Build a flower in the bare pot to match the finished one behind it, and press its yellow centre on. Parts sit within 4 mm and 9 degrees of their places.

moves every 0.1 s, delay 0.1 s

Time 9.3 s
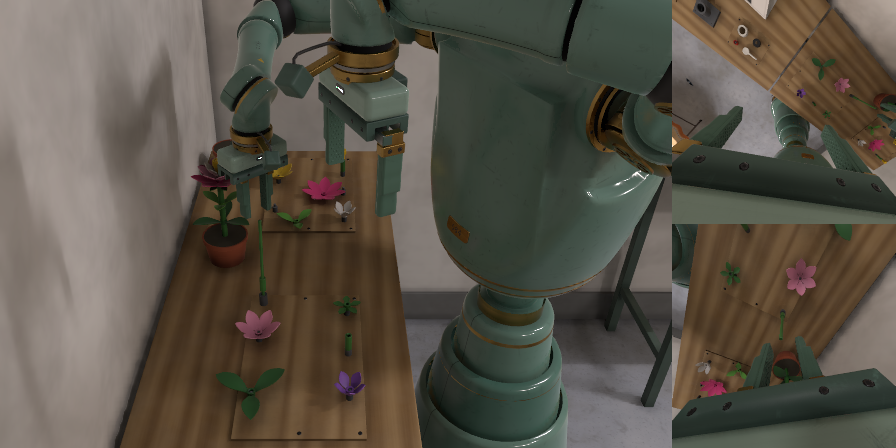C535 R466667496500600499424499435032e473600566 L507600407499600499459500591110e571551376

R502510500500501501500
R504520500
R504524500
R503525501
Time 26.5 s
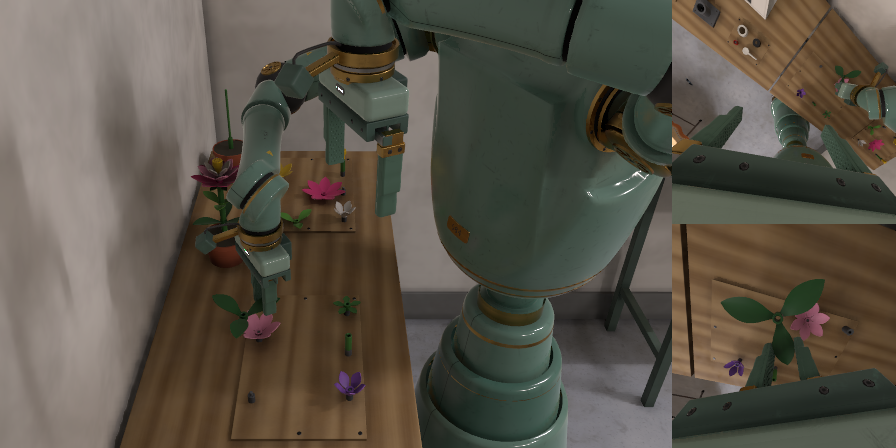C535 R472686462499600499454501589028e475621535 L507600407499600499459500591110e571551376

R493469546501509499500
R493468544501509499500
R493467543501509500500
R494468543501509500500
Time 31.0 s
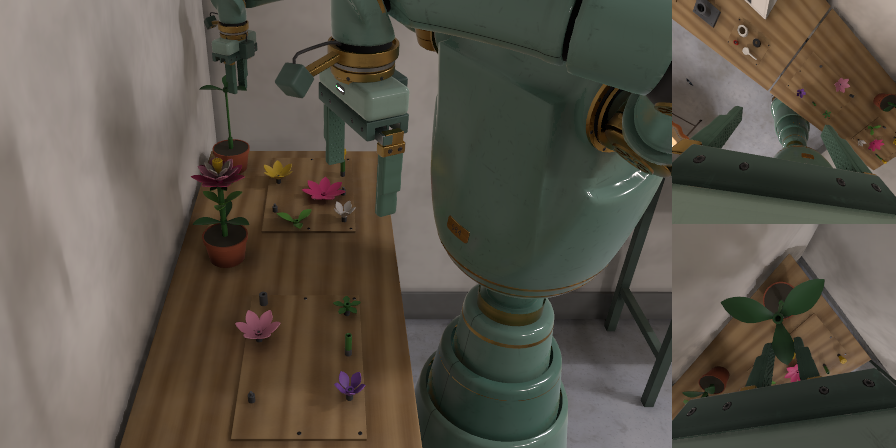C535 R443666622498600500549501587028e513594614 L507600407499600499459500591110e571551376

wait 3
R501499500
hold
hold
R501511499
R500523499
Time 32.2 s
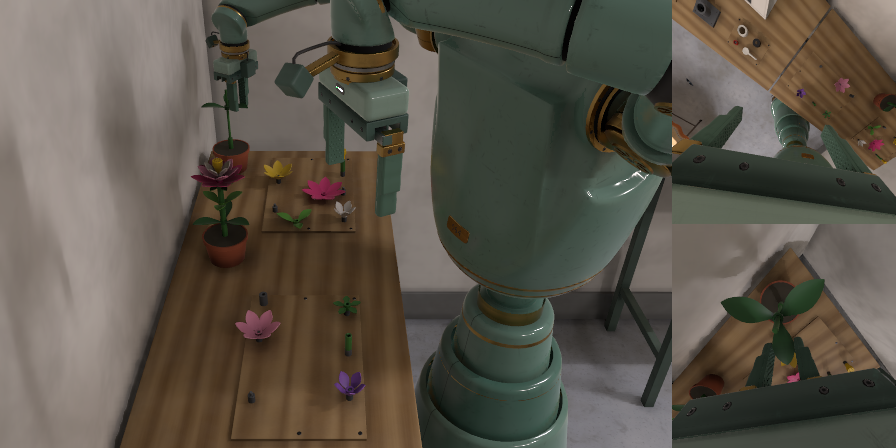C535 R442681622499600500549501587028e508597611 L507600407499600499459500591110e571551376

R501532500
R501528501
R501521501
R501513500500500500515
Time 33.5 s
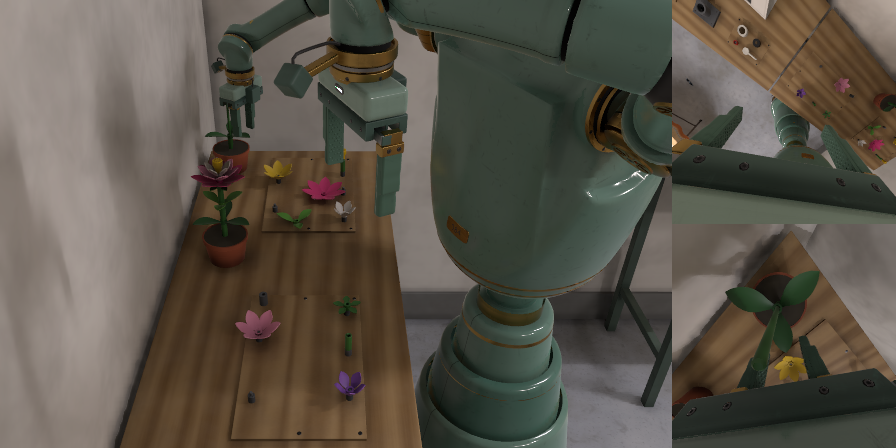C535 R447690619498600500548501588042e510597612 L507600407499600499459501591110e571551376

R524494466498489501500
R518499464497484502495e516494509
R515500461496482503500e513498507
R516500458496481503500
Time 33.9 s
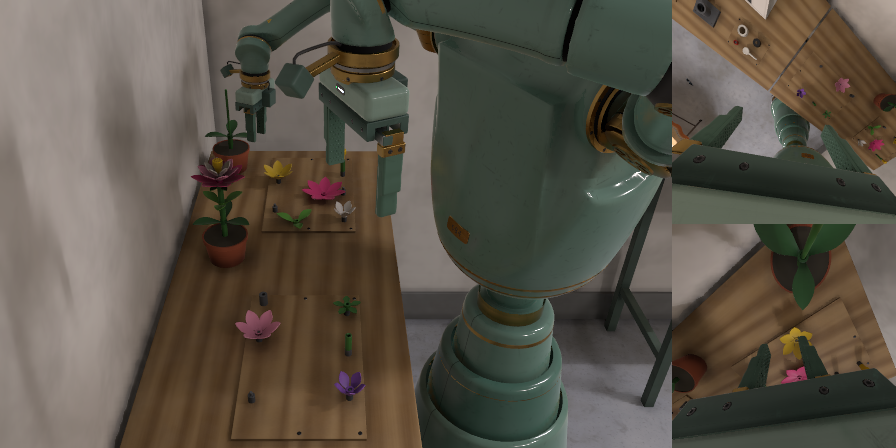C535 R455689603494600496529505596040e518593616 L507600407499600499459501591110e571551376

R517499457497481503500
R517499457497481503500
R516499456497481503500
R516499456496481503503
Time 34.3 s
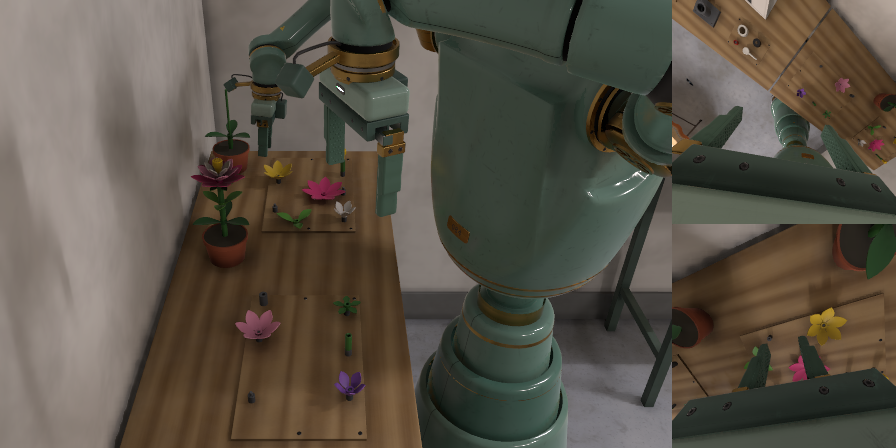C535 R462688583491599490500510600040e520592617 L507600407499600499459501591110e571551376

R517499456496482503500
R517499457497482503494
R516499457497481503500
R516500456497481503500
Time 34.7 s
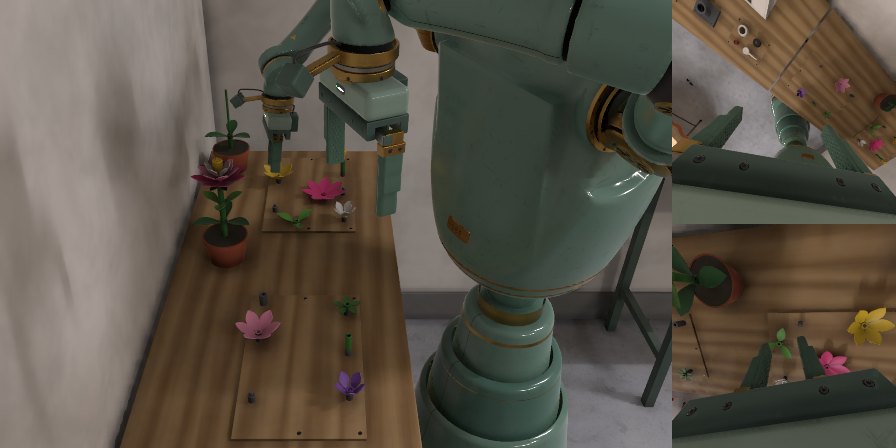C535 R469688564490598483471513595037e518593616 L507600407499600499459501591110e571551376

R516501457497482503500
R516501457496482503500
R517501456496481503500
R518501456497481503497
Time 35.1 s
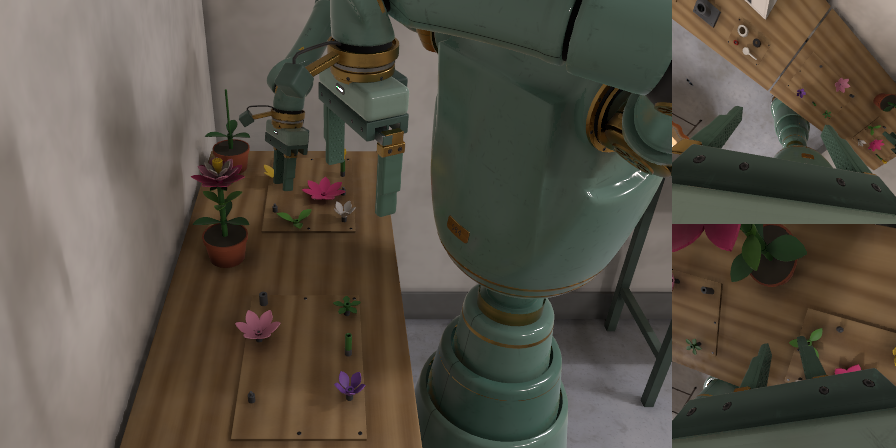C535 R476689545491597476445515582037e511597613 L507600407499600499459501591110e571551376

R517501457497482503507
R517501458497482503500
R518503458497481503500e476513481
R518506458497481503500e473513476
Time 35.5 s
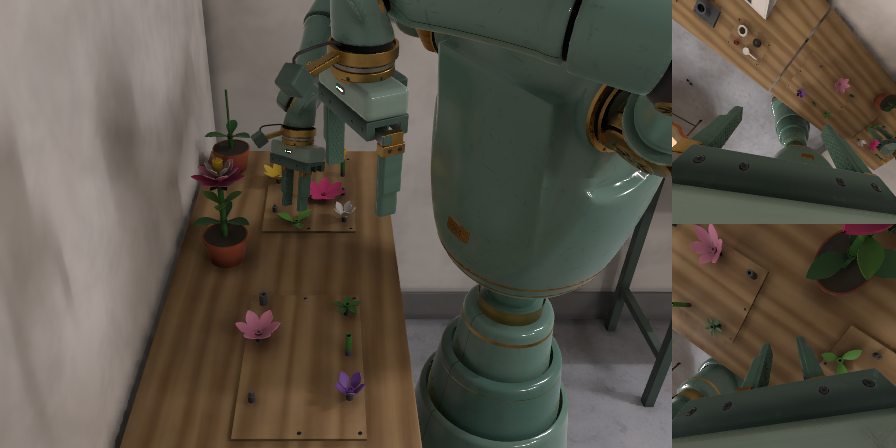C535 R483690526494595470424515563034e501603606 L507600407499600499459501591110e571551376

R517507458497482503500e474516473
R517508458497482503503
R517507457496482503500
R517505457496481503494
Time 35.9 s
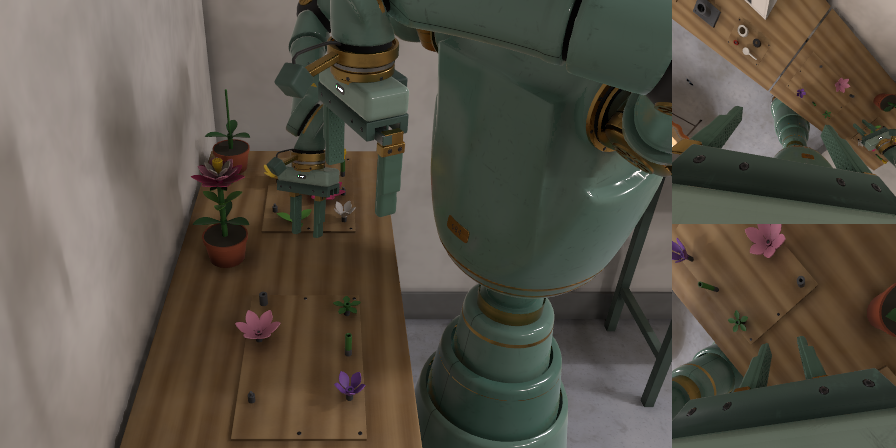C535 R490693507499594465409513538037e489611593 L507600407499600499459501591110e571551376

R516505459497481503500
R516505461497482504500e482513464
R517505461497482504500e483511462
R518505459497482503500e485511459
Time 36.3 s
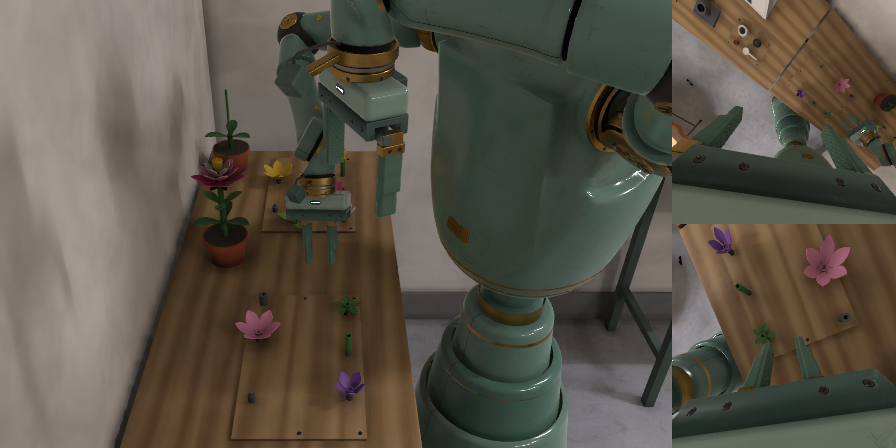C535 R497696489504592461401509510031e481617577 L507600407499600499459501591110e571551376

R518505458497482503500
R518505458497481503497
R517505459497481503507
R515504461496483503500
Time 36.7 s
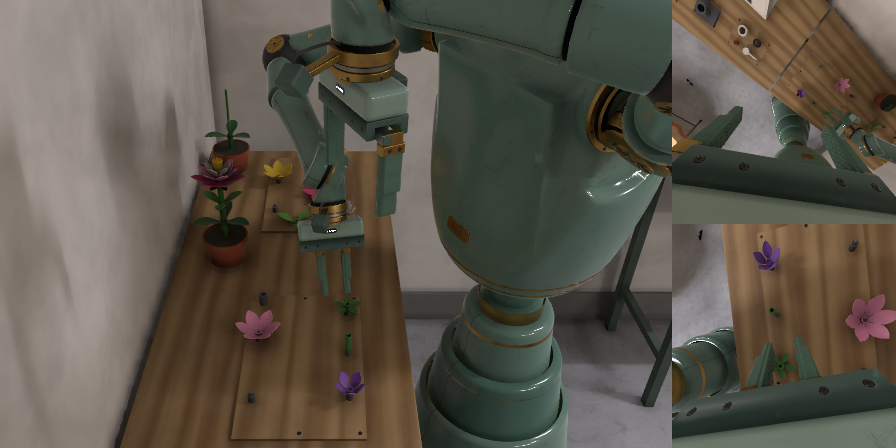C535 R504699471511591460402504481028e476622557 L507600407499600499459501591110e571551376

R513504467497486503500
R510504476498489502500
R506502487499494501500
hold
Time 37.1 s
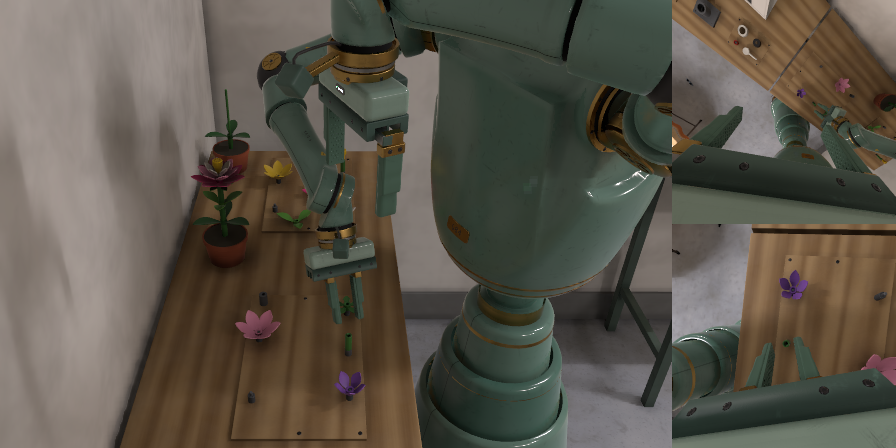C535 R508700460515590460406500465028e475624546 L507600407499600499459501591110e571551376

hold
hold
hold
hold
R500510501499500500500
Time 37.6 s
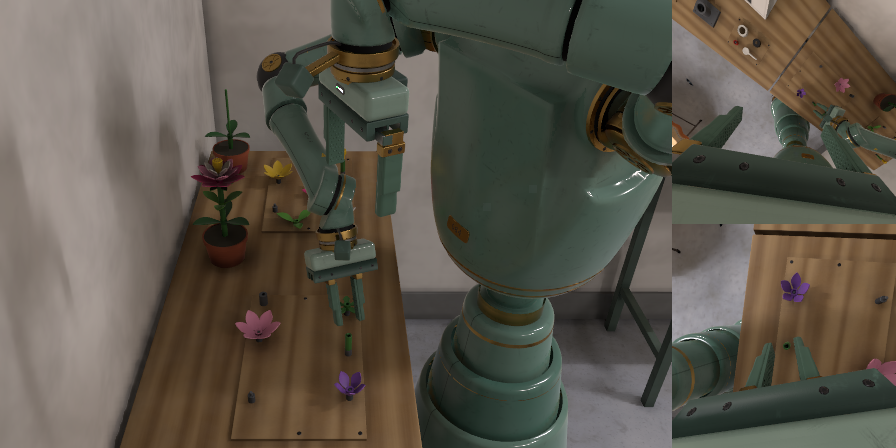C535 R508700460515590460406500465028e475624546 L507600407499600499459500591110e571551376

R500520501e504509499
R500523501
R500522500
R500518500
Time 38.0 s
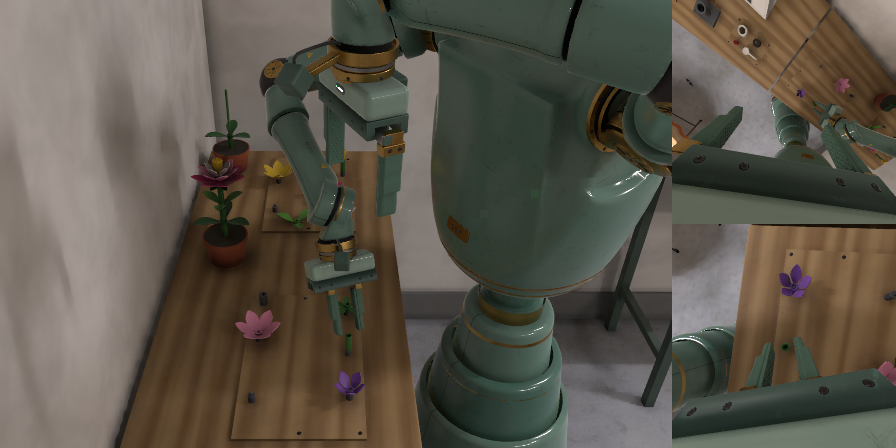C535 R508708460515590459406500465028e477628545 L507600407499600499459500591110e571551376

R500513500
R500507500500500501500
hold
hold
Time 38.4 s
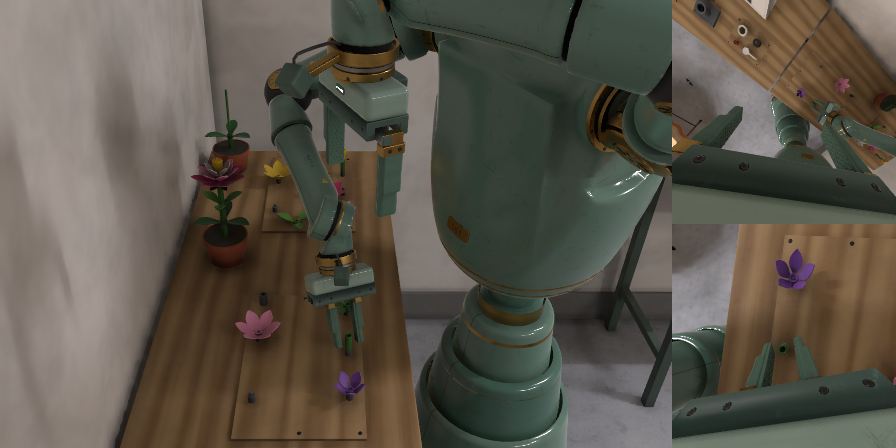C535 R508713460515590459406499465028e478630544 L507600407499600499459500591110e571551376

R500499500500500500492
hold
R500500500500500500492
hold
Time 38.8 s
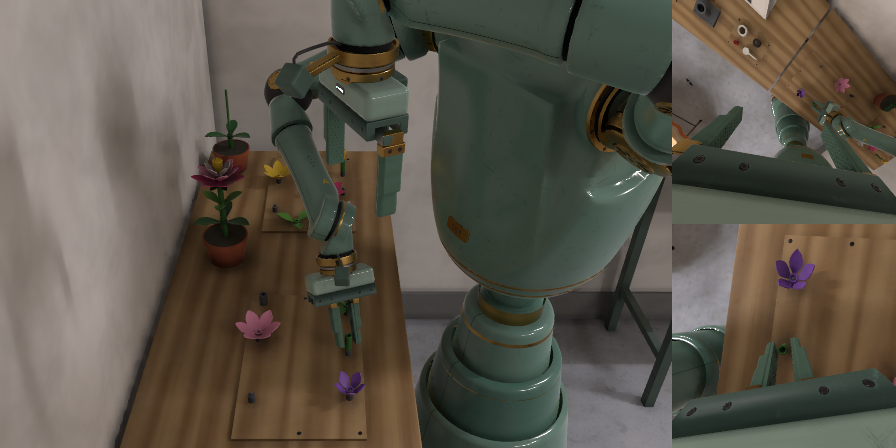C535 R508713460515590459406499465012e478630544 L507600407499600499459500591110e571551376

R500499501500500500495
R500499501
R500498500500500500496
R500491500
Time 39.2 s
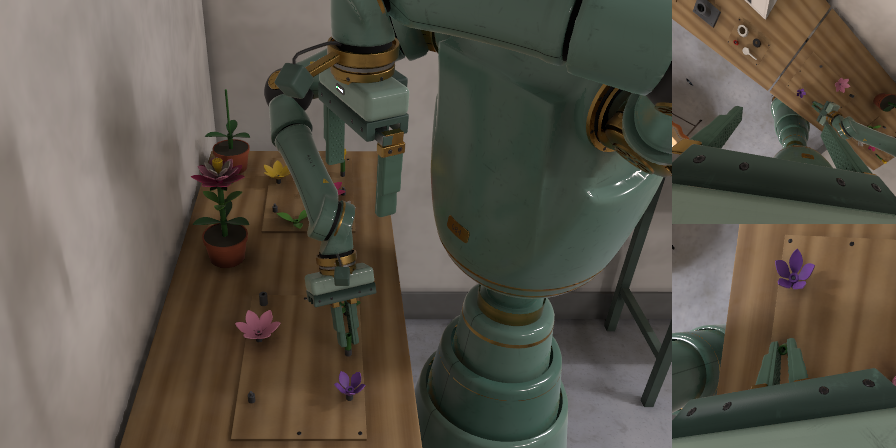C535 R508713460515590459406500465011e478630544 L507600407499600499459500591110e571551376

R500482500
R500477499
R500477499
R500485500
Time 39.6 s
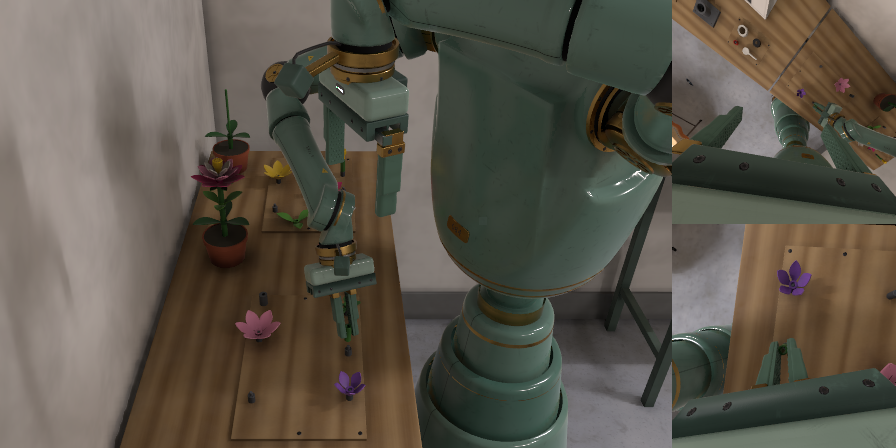C535 R507705460515590459406499465011e476626545 L507600407499600499459500591110e571551376

hold
hold
hold
R495497511500505500500
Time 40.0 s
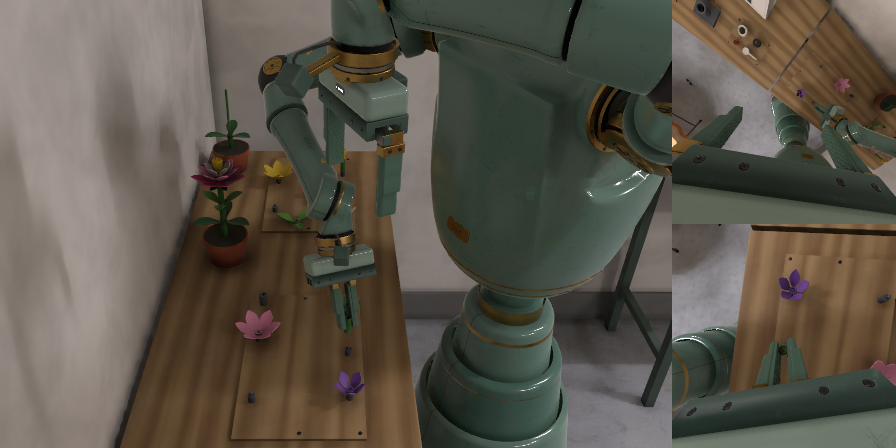C535 R507703460515590459406500465011e476625545 L507600407499600499459500591110e571551376

R490493524500510500500
R486489536500514500500
R482487543500517500500e503489549
R480486545500518500500e507486552
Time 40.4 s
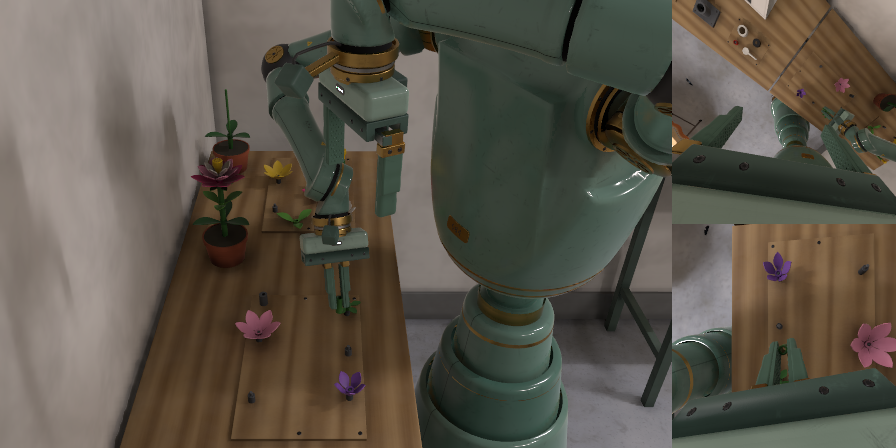C535 R501699474506590457401499485011e477622562 L507600407499600499459500591110e571551376

R481486545500518500500e511485552
R482487546500518500500
R482487546500518500500
R481488547501518500500
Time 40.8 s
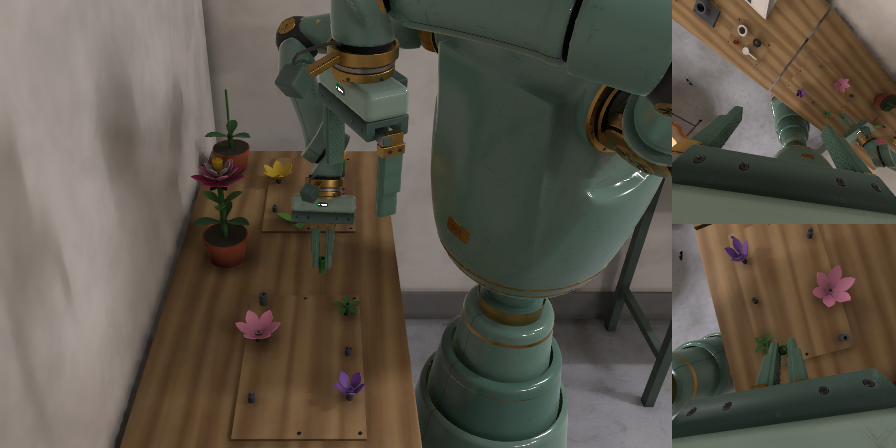C535 R494693494494590456401500512011e485615585 L507600407499600499459500591110e571551376

R482489547501518500500
R482488547500518500500
R483488547500519500500
R483487548500519500500
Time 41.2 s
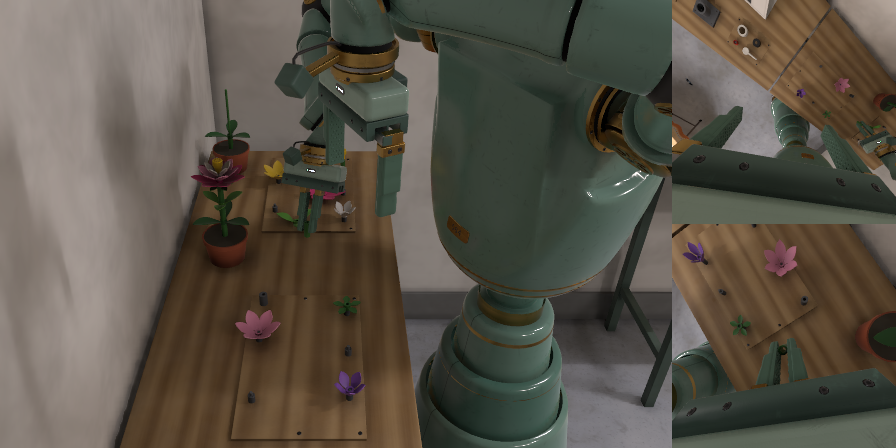C535 R486687515483590460408500539011e498606603 L507600407499600499459500591110e571551376

R482488549500518500500
R480489550500518500500
R479489549501518500500
R479488548501518500500
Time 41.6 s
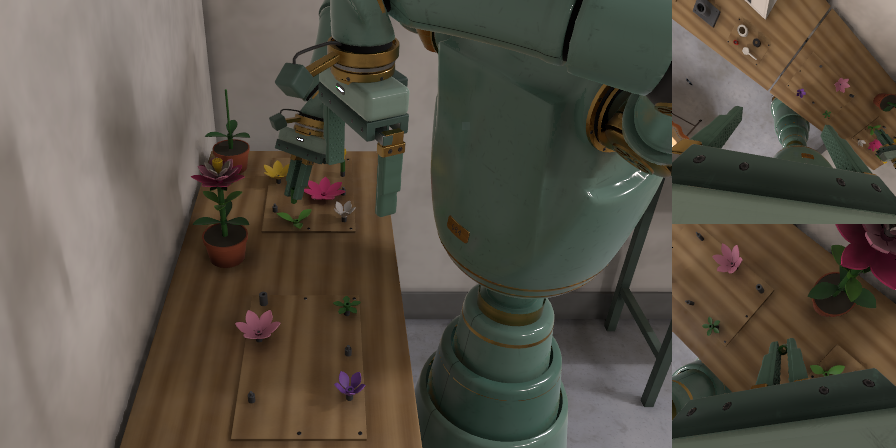C535 R478682536472590466422500563011e514595615 L507600407499600499459500591110e571551376

R480488547500518500500e533483514
R481488547500518500500e533487512
R482487548500518500500
R481488549500519500500
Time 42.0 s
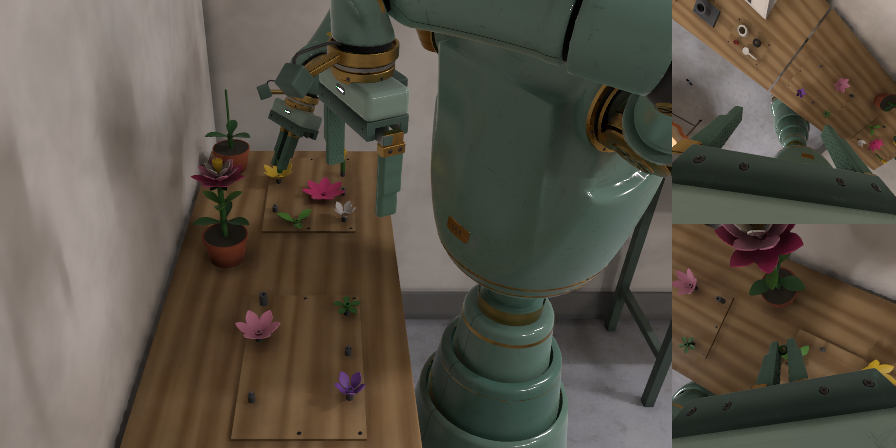C535 R470677557465590475443500582011e529588619 L507600407499600499459500591110e571551376

R480488548501519500500
R482487547501518500500
R484487547500518500500
R484486548500518500500e515496502
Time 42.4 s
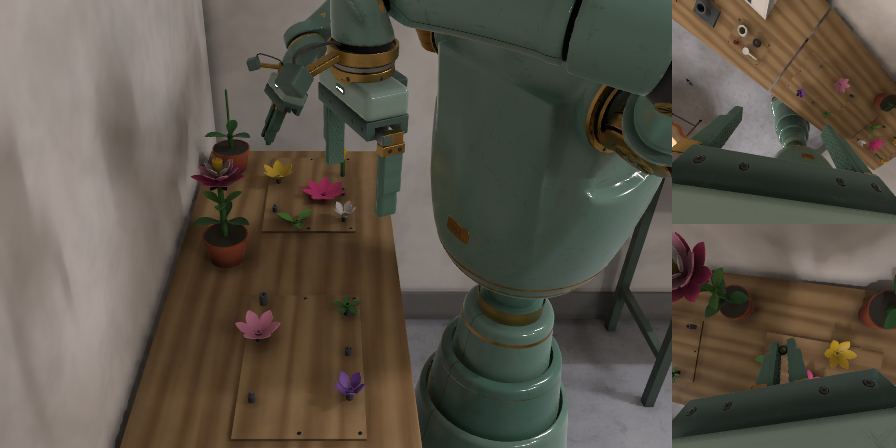C535 R462671579459590486468501595011e537583621 L507600407499600499459500591110e571551376

R483485549501518500500e513498502
R483486549501518500500e508499501
R482487547501518500500
R482487545500519500500
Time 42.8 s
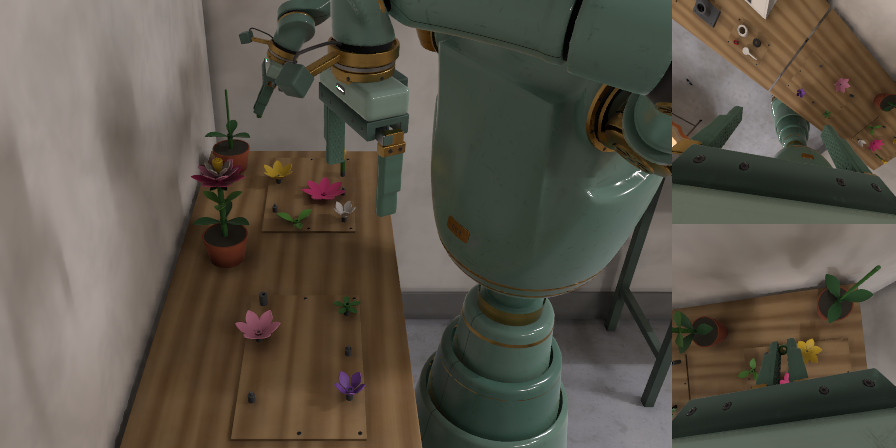C535 R454665600457590497495500600011e541583621 L507600407499600499459500591110e571551376

R483489544500519500500
R485491539501517501500
R486493532501515501500
R486495526501511500500
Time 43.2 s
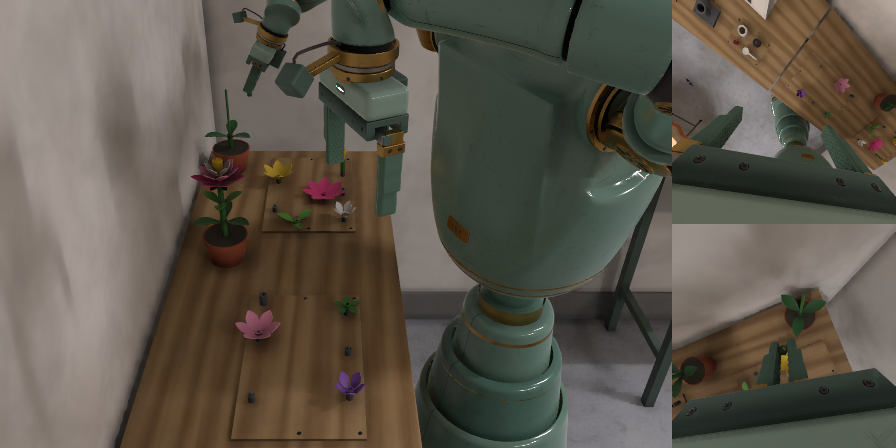C535 R448661617458590508521501598011e538583621 L507600407499600499459500591110e571551376

R486496522501505500500
R486499518
R485501514
R490501507
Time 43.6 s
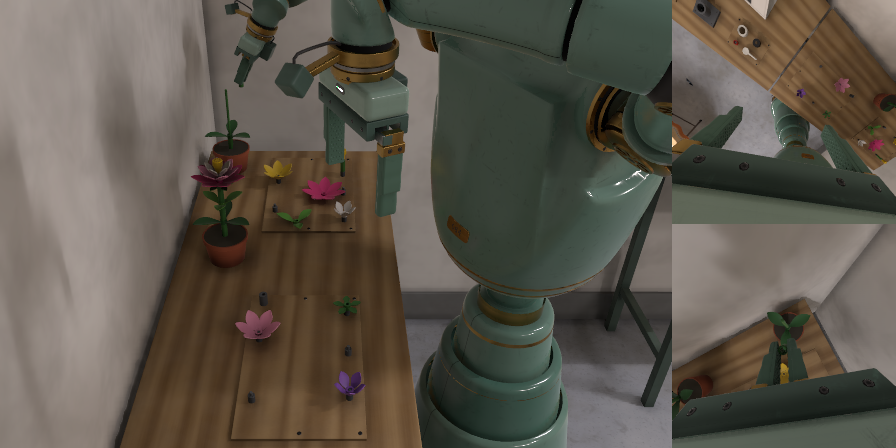C535 R441661626458590511525500597011e533585620 L507600407499600499459500591110e571551376

Re498505500
hold
hold
R494502502
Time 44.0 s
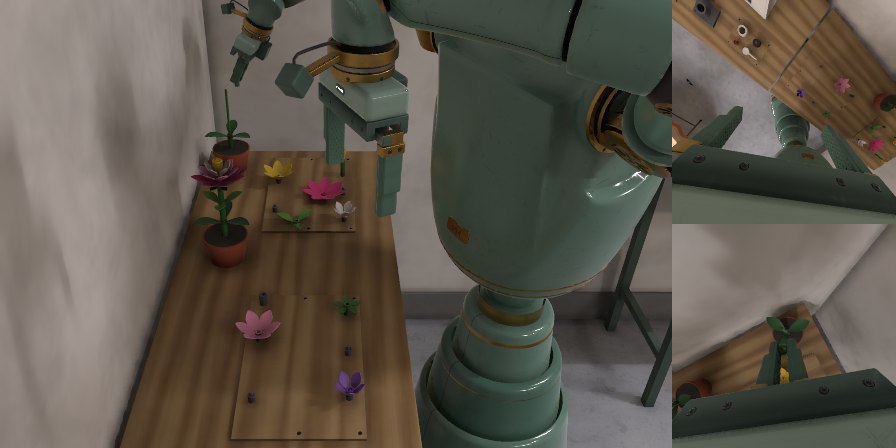C535 R441661626458590511525500597011e532586620 L507600407499600499459500591110e571551376

R486504503
R483504503
R485503502
R491504501
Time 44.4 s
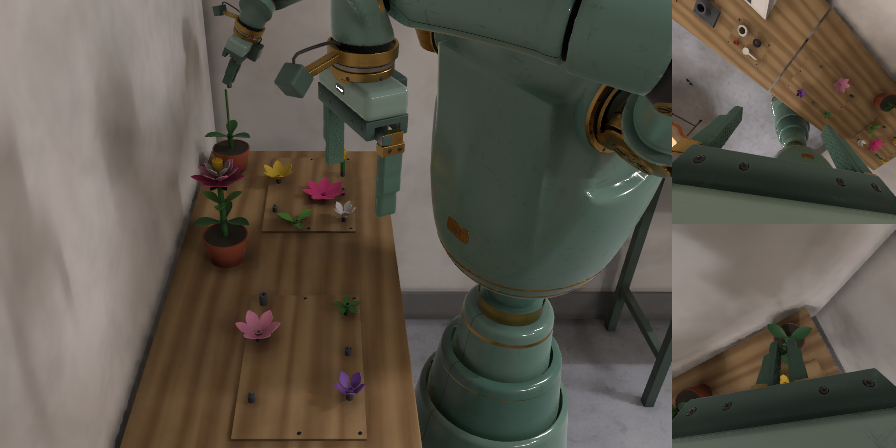C535 R434663628458590511525500597011e526588619 L507600407499600499459501591110e571551376

R497505500
R500507500
R501507500
R501504500
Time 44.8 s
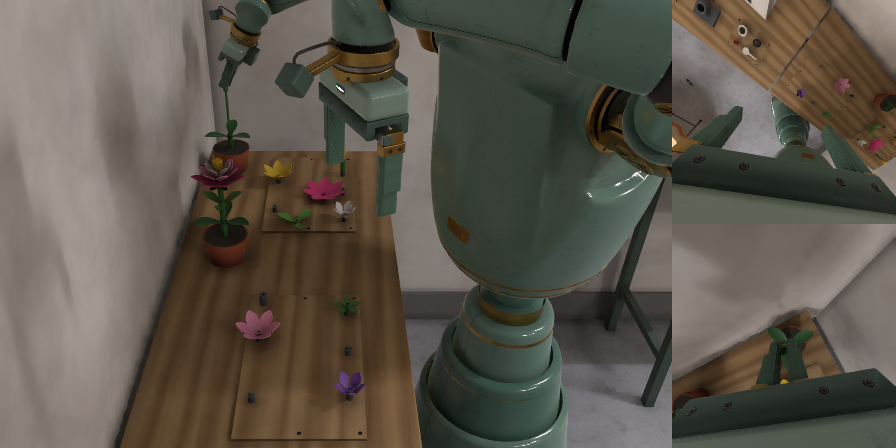C535 R433666628458590511525500597011e524589618 L507600407499600499459501591110e571551376

R500501500
hold
hold
R501510500
R501521499
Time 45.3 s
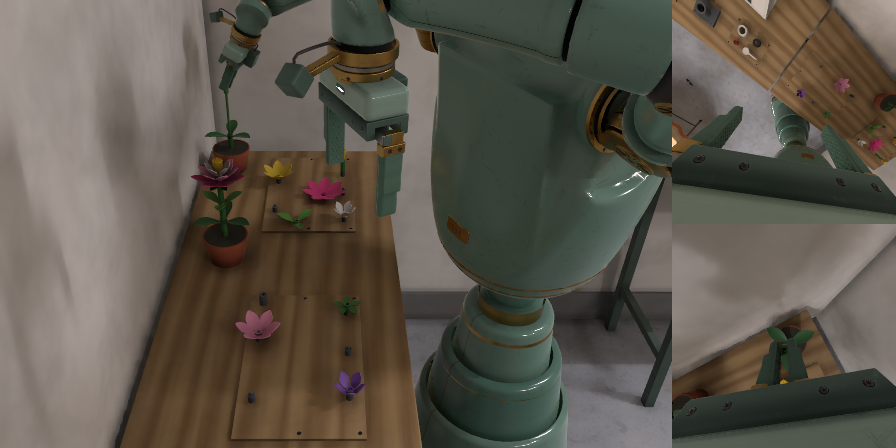C535 R433667628458590511525500597011e524589618 L507600407499600499459500591110e571551376

R500527500
R499530500
R500532500
R500532500
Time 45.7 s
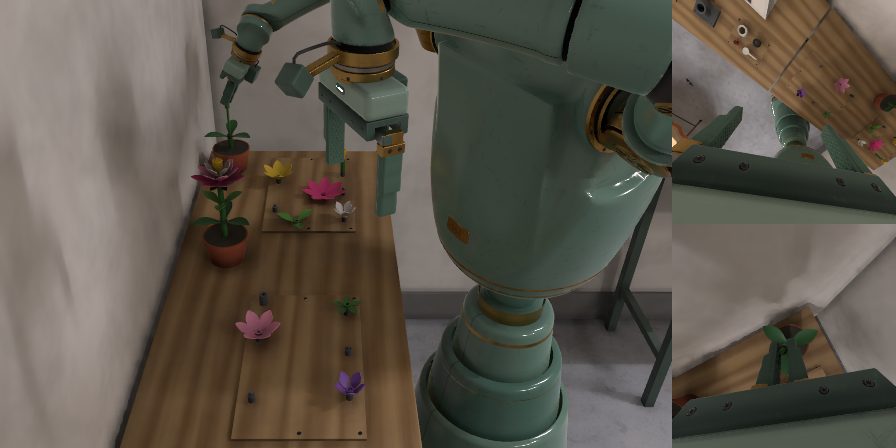C535 R433679628458590511525500597011e518593616 L507600407499600499459500591110e571551376

R501528500
R501524501
R501518501
R501513500500500500515
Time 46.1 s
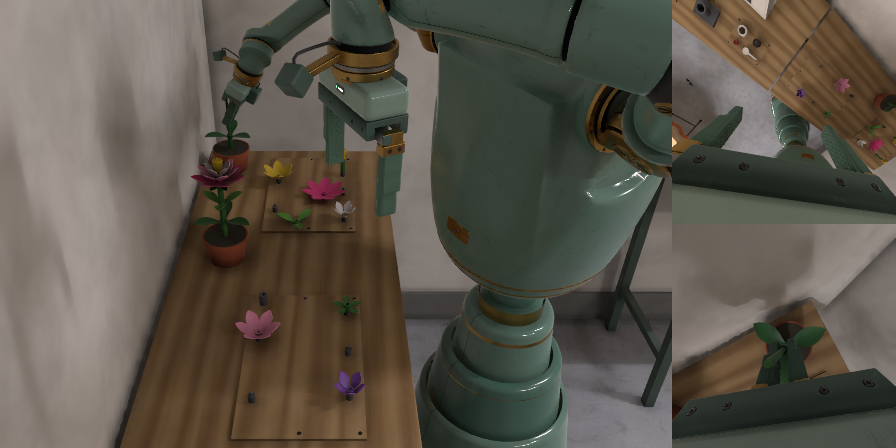C535 R433691628458590511525500597011e513596614 L507600407499600499459500591110e571551376

R500506501
R500502500
hold
hold
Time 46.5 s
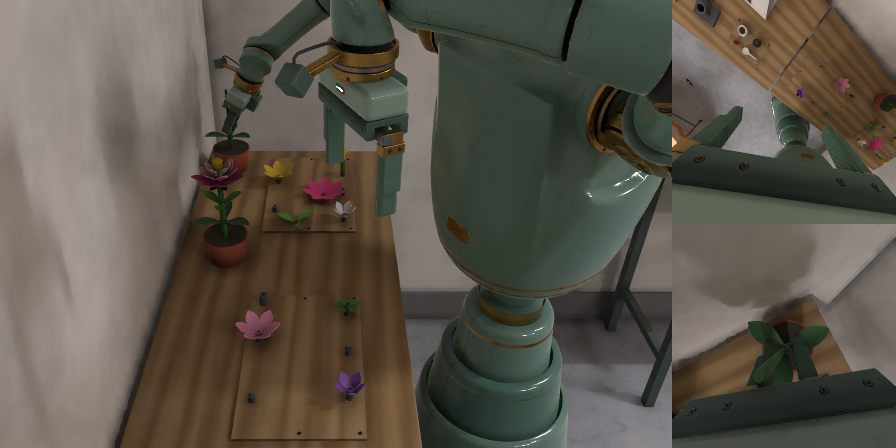C535 R433694628458590511525500597026e512597613 L507600407499600499459500591110e571551376

hold
R507491498
R515483495
R524480490499501500500
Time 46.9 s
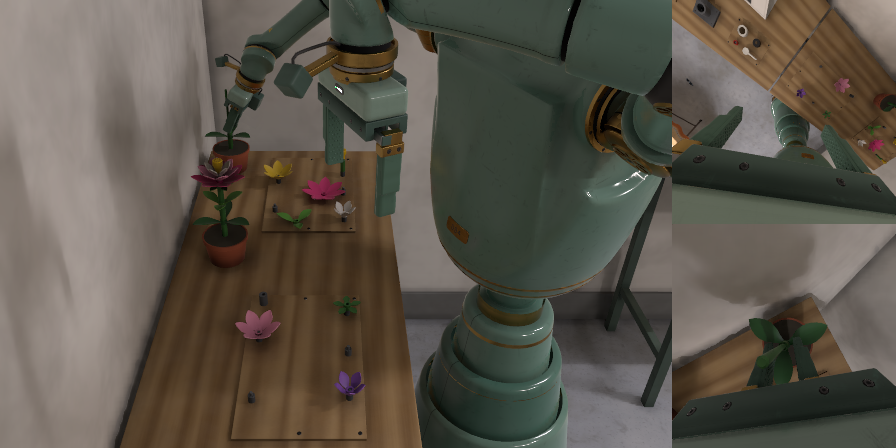C535 R436691627458590511525500597026e516594616 L507600407499600499459501591110e571551376

R529482485499503499504e530485512
R528491478498508497500
R523502471495513496500
R521508467495515495500
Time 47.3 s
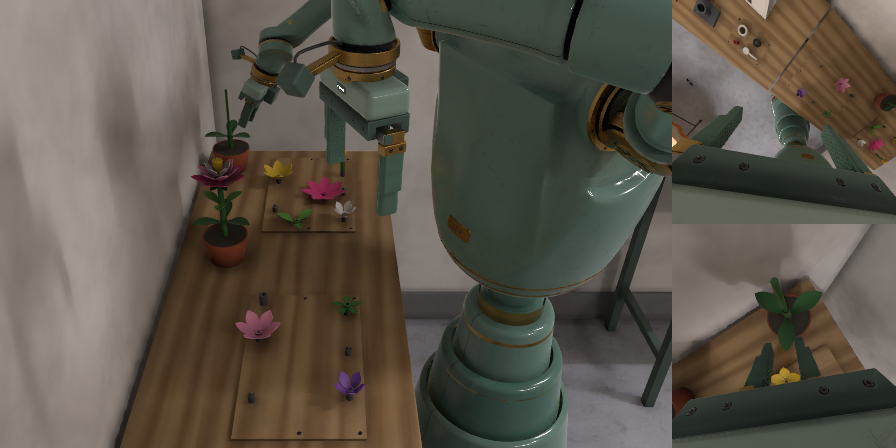C535 R447686617462592512536503593030e525590619 L507600407499600499459501591110e571551376

R521510464495516494500
R521512463495516494500
R521513463495516495500
R520512463495516495500
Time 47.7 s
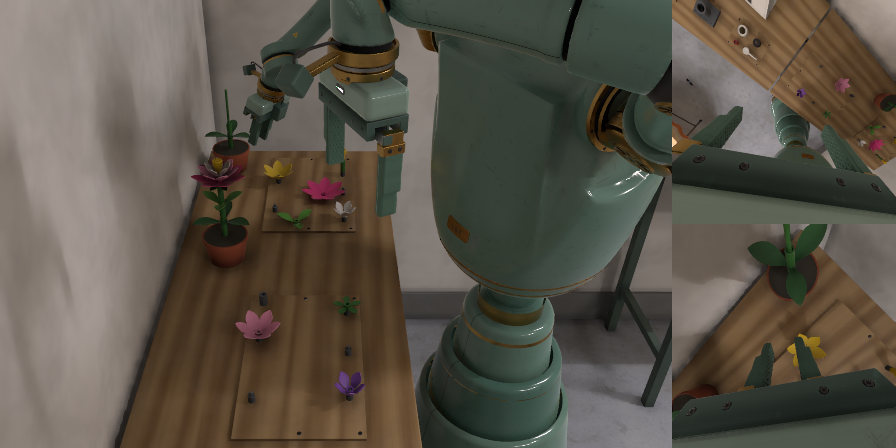C535 R456691601472595513558506581030e522591618 L507600407499600499459501591110e571551376

R519511463495516494504
R520511462495516494500
R521511460495516495500
R520511459495516495500
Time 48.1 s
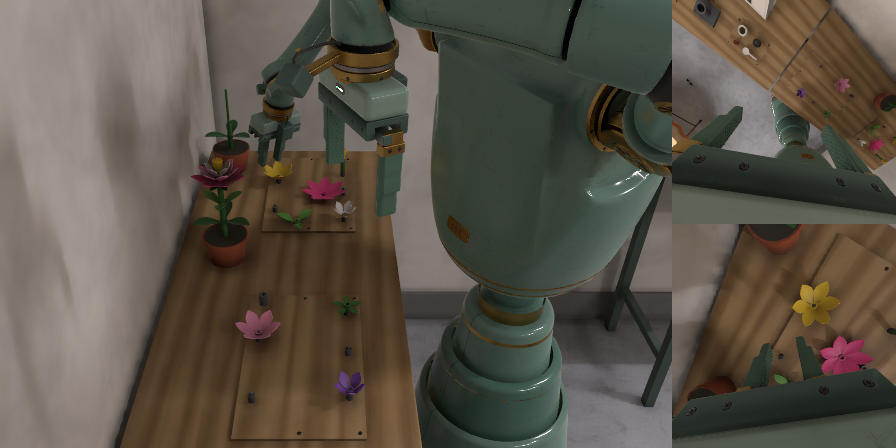C535 R464696584483598511577506564034e516594615 L507600407499600499459501591110e571551376

R519510459495516495500
R520509460494516495500
R522509462494516494500
R522509463495516494500
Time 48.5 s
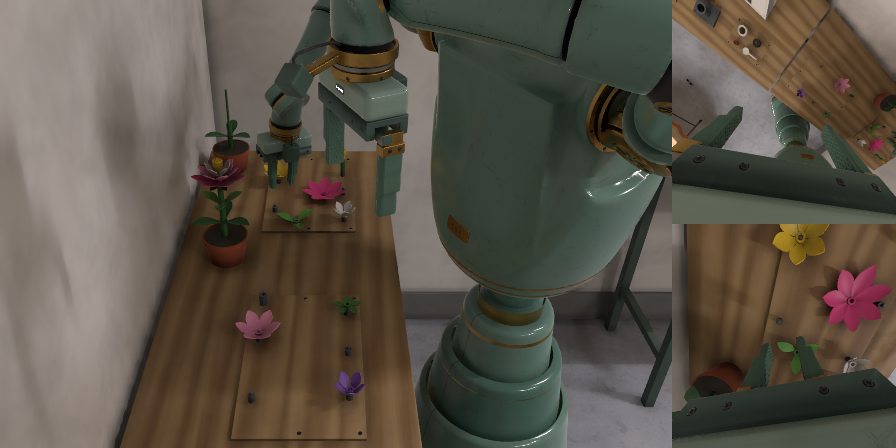C535 R472701566492600506590504543034e509599611 L507600407499600499459501591110e571551376

R520510465496515495504
R516509471496512496500
R512506479497509497497
R507502489498505498500
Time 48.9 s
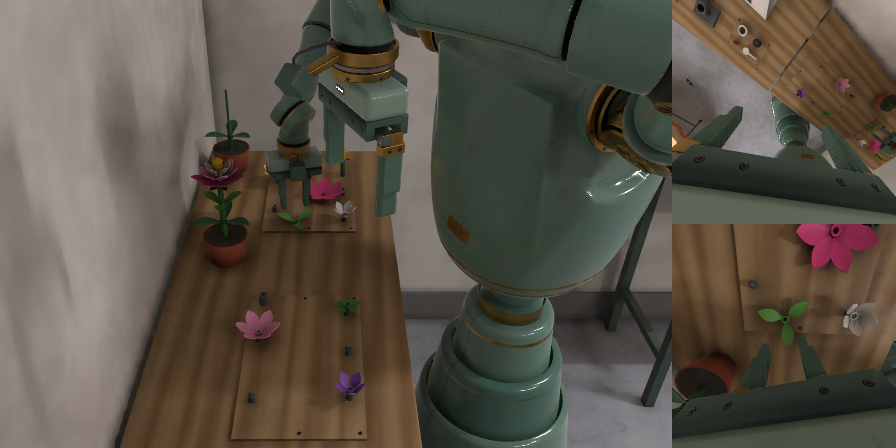C535 R479705554499600502597500525035e503604607 L507600407499600499459501591110e571551376

hold
hold
R500500500
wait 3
R501510503
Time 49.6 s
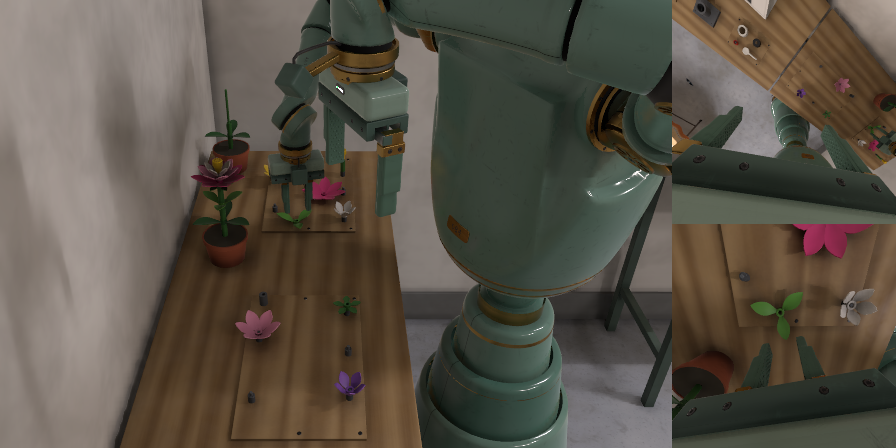C535 R479705553500600501597500524035e502604607 L507600407499600499459500591110e571551376

R502520505500500501500
R502524505e493508493
R501522503e492507492
R500517501
